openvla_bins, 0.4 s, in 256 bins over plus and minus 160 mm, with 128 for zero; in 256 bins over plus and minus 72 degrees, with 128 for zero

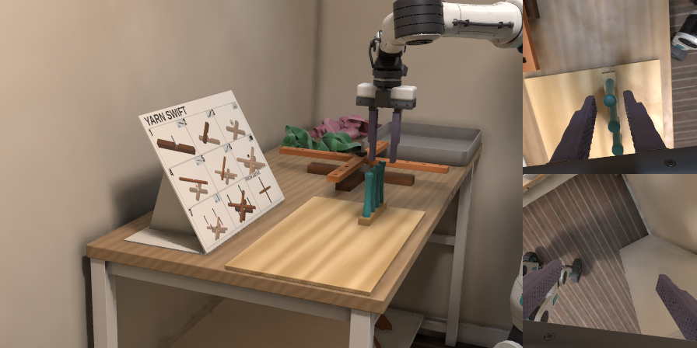R 951 -393 2078, -2 97 25, 86 -11 50, 128. L 283 -41 1663, -2 97 25, 92 11 -37, 37. Base. Camera 512, 2 -97 -25

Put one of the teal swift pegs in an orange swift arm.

128 128 128 128 128 128 255 128 169 137 128 128 128 74 128 128 128
